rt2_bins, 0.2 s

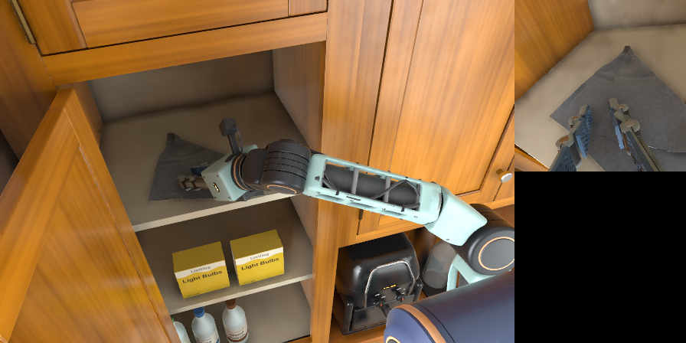R 436 422 1576, 70 51 -49, 58 -81 -2, 27. Camera -175 399 2070, 76 -14 -64, -24 -97 -7

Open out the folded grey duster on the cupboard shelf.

0 128 128 124 128 128 128 205
